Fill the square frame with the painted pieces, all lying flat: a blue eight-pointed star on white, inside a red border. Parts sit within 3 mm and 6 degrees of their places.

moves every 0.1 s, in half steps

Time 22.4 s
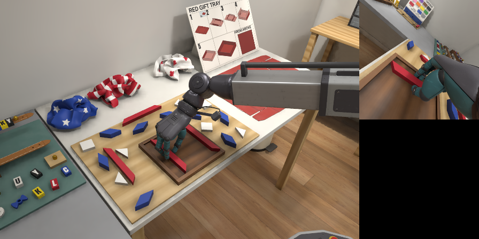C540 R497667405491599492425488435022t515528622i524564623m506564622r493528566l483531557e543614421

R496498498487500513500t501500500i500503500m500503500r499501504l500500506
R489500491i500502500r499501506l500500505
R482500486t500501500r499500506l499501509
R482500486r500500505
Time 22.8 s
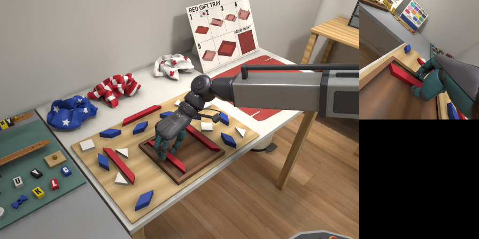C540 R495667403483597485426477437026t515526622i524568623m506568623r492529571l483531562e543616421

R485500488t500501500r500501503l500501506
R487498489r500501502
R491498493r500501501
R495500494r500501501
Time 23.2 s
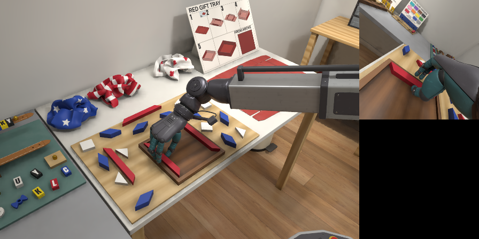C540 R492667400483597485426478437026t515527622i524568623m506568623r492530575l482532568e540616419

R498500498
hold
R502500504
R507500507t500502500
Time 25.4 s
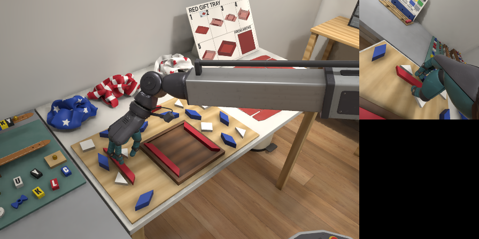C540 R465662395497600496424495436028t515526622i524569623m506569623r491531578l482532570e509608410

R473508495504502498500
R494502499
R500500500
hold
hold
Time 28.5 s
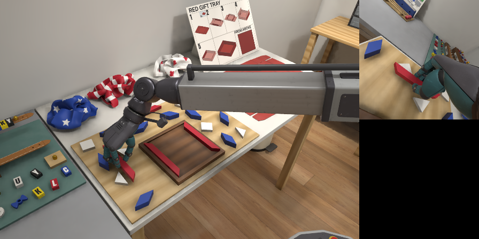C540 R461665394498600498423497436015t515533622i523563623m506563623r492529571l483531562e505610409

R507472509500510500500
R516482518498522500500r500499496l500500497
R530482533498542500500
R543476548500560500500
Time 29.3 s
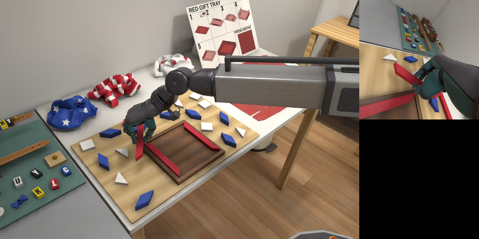C540 R475656410497600499400497502015t515533622i524563623m507563623r492528565l483531557e528602406

R555504561502580500500
R553510561504580500500
R553518561502580500500
R552522559502576500500
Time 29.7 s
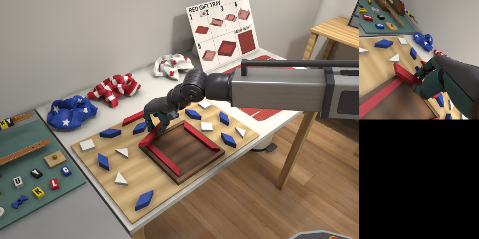C540 R486658422497600500417498556015t515533622i524563623m507563623r492528565l483531557e536603403

R537516542502554500500
R518508522502528498500
R507504509502512498500
hold
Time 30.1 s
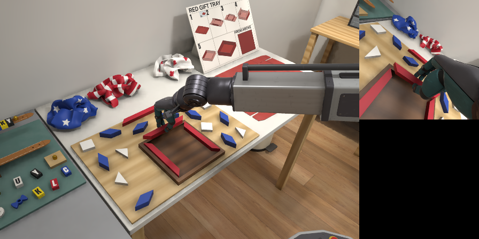C540 R492661428498600501435497576015t515533622i524563623m507563623r492528565l483531557e537605402

hold
hold
hold
R500506500504502500500
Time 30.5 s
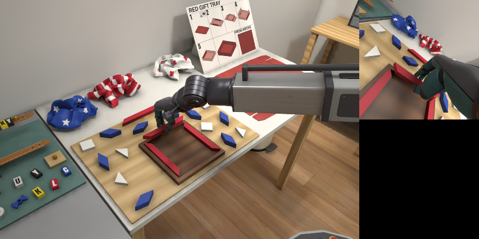C540 R492661428498600502435497576015t515533622i524563623m507563623r492528565l483531557e537605402

R502514498t502511497r500501498
R502518498
R502516500
R502510500
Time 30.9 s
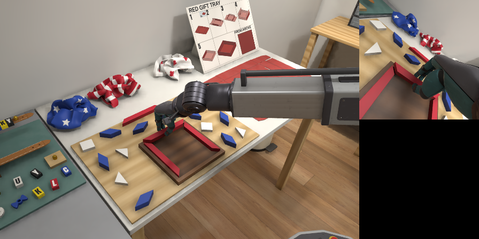C540 R492664428498600504436496577015t515533622i524563623m507563623r492528564l483531557e537609400

R504504500
R504500498500500502500
R504498498498500502500
R504500500494500505500
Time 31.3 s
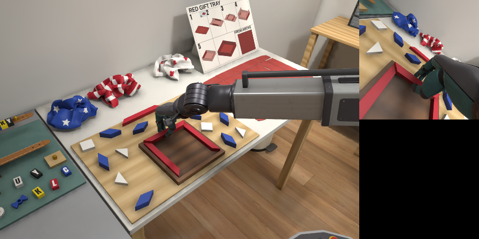C540 R492665427497600503436496577015t515533622i524563623m507563623r492528564l483531557e538609400

R504502504495500507500
R505502506496500504500
R505502506
R502502504500500498500
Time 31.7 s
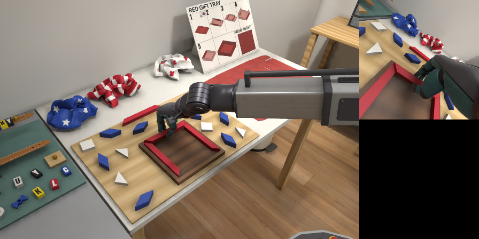C540 R493665427494600501436496577015t515533622i524563623m507563623r492528564l483531557e540610401

R500502502504500496500
R498504500506500495500
R500506500506500495500t501508497i499496499m499496498
Rt500503499i500499499m500499499r500500499
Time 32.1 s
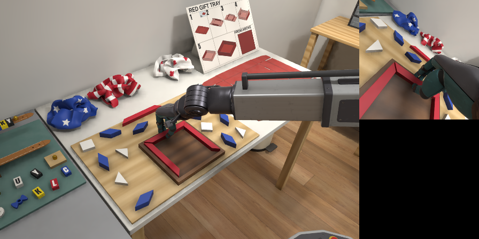C540 R493666427498600504436495576016t515532622i524563623m506563623r492528564l483531557e538610400

R500502502t500499500i500501500m500501500r500500501
R500500502r499500500
Rt500499500i500501500m500501500r500500499
Ri500501500m500501500r500500499
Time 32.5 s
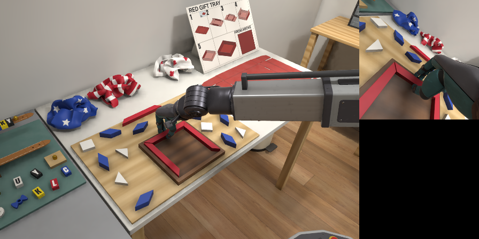C540 R493666427498600504436495577019t515531622i524564623m506565623r492528565l483531557e538611400

Rt500497500i500503500m500503500
Rt500496500i500504500m500504500
Ri500504500m500502500r500500503l500500502
Ri500502500l500500505
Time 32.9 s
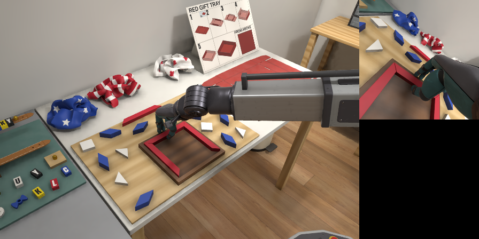C540 R493666427498600504436495577026t515527622i524568624m507568623r493528566l483531558e538611399

Rr499502507l499501510
Rr499501506l499501507
hold
Rr500501503l500501502
Rr500501503l500501502
R500498502r500501503l500501502
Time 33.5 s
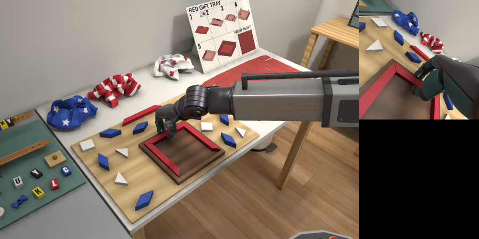C540 R493666427498600504436495577026t515527622i524568623m507568623r492530574l482532566e538611399

R500488502r499501504l500501505
R500476504t500499500i500501500m500502500
R493478513t500498500i500502500m500503500
R483484526
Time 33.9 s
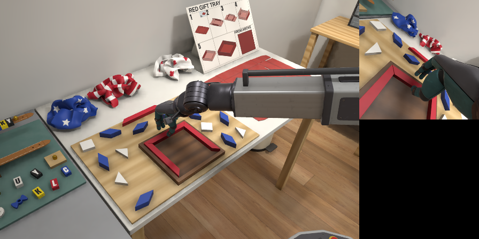C540 R492663428498600504436495576028t515526622i524569623m507569623r491531579l482533570e537608400

R465486548498500498500
R451486566
R442492577
R438498583
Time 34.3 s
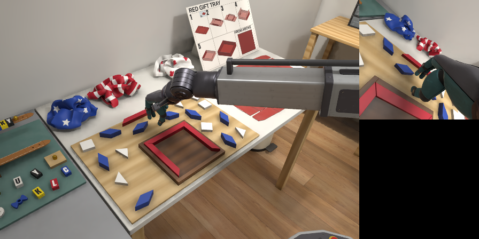C540 R482661440499600503436497577031t515525622i524570623m507570623r491531579l482533570e527606411

R437512585498498500500
R438522583
R456520559
R479512530
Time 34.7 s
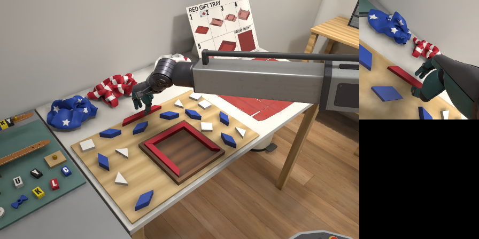C540 R471663455499600502435498576031t515525622i524570623m507571623r491531579l482533570e514609427

hold
hold
hold
hold
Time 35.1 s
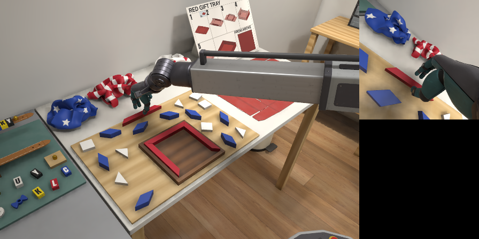C540 R469665457499600502435498576031t515525622i524570623m507571623r491531579l482533570e513609427

hold
R502504500
R502508500498498502500
R502510500
R502512502
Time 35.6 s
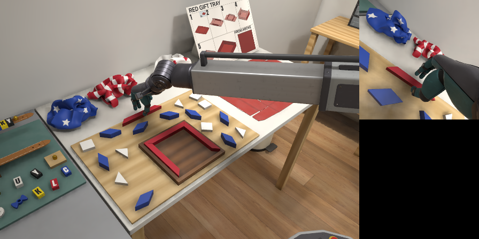C540 R469666456498600502434498575031t515525622i524570623m507571623r491531579l482533570e514611427

R500514502
R500512502
R502510502
R502508502
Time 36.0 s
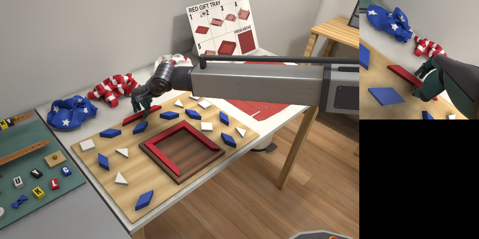C540 R469669456498600502434498575031t515525622i524570623m507571623r491531579l482533570e514613427

hold
hold
Rt500503500i500495500m500499500
Rt500506500i500492499m500495500
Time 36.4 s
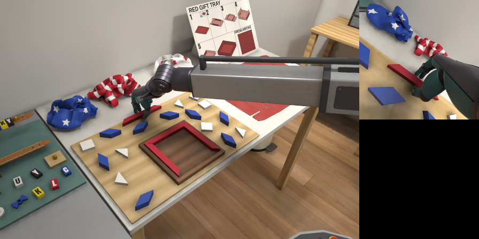C540 R469669456498600502434498576028t515526622i524568623m507570623r491531579l482533570e514614428

Ri500491499
Rt500505500i500493499m500495500
Rt500505500m500495500
Rt500500499i499502500m500495500
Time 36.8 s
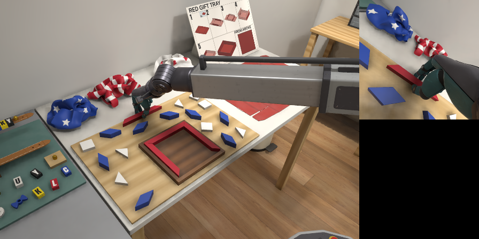C540 R469669456498600502434498576018t515530623i524562623m507564623r491531579l482533570e514614428

Rt500499499m500495500
Rt500502499i499500500m499500500
Rt501508498i500496499m500499499r500500498l501500500
Rt501513497i500493499m500498498r501499496l501499497
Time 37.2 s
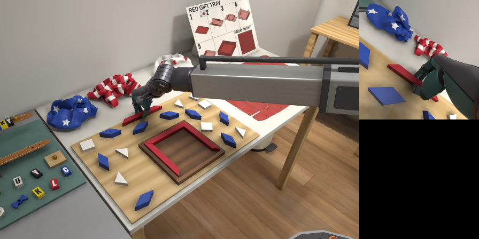C540 R469669456498600502434498575017t515531622i524563623m506563623r491531578l482532570e514614428

Rt501514496i499493498m500494497l502499496
R500498502r500499496
R500488502r500499496l502500496
R502476502i499493499r500499496l501499496
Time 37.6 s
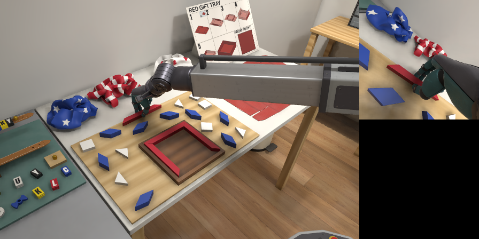C540 R469668456498600502434498575015t515532622i523562622m506563622r492530575l483531566e514613428

R502466502r500499496l501499496
R504462500r500499496l501499496
R511470489r500499496l501500496
R525480471
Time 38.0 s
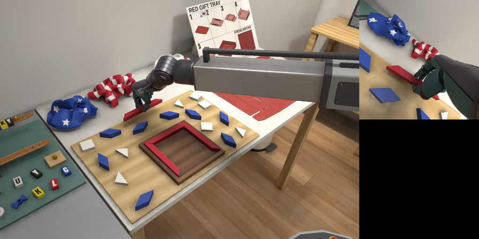C540 R471661455498600502434497575015t514532622i524562623m506563622r492529570l484531560e515607427

R549482447t502512496r500499496l500500498
R570478422
R585476409500498500500r500500496l500500498
R588480402
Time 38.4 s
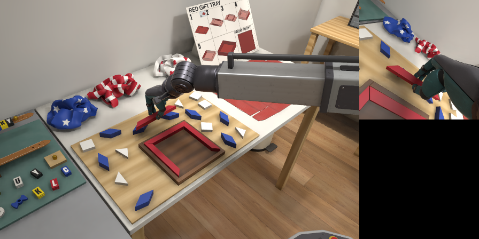C540 R486657438497600502434497575015t514532622i524561623m506562622r492528567l483531557e529603413

R590488400
R590496400r500500497
R590504400
R590512400498498498500
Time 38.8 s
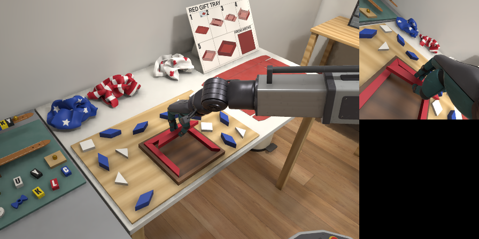C540 R502656419497600502434496575015t514532622i524561623m506562622r492528565l483531556e549601393

R590518400
R586522404
R559518433
R531510467
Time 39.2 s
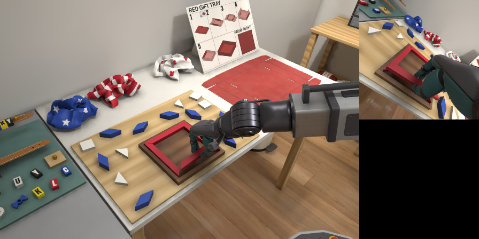C540 R520660399497600502433497574015t514532622i524561623m506562622r492528565l483531556e566604378

R509504491
hold
R500500502498498500500
hold
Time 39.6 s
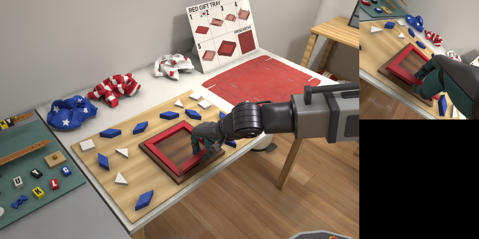C540 R520660399498600501433497574015t514532622i524561623m506562622r492528565l483531556e567604377

R502500502498500500500
Rt503512496r500501498
hold
R500498502
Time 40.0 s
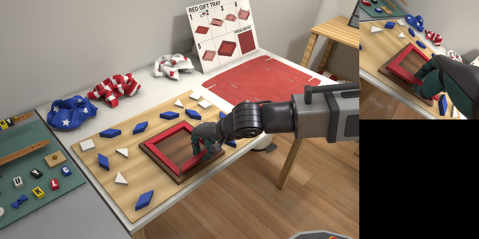C540 R521660399498600501433498574015t515532622i524561623m506562622r492529564l483531556e567604377

hold
hold
R498508502498504502500
R498516502496508504500
R498520502
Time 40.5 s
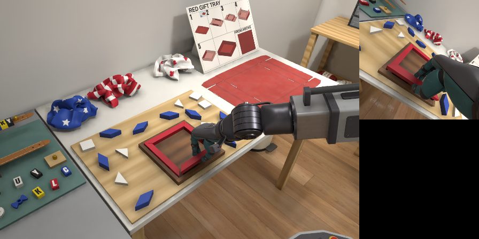C540 R520662398496600500435498576015t515532622i524561623m506562622r492529564l483531556e567605377

R500516502
R498510504
R497502506
R497500508502500498500
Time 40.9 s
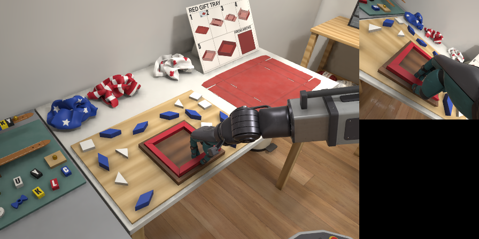C540 R520665399496600499436498576015t515532622i524561623m506562622r492529564l483531556e566607377

R499500508
R498502504504500496500
R498502502505500493500
R496502500
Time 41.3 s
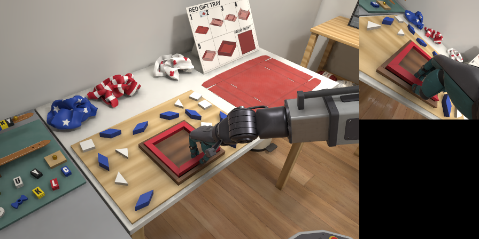C540 R519665399499600502435498576015t515532622i524561623m506562622r492529564l483531556e564608376

R496502498
R498502500498500502500
R500502502496500504500
R502502504494500505500
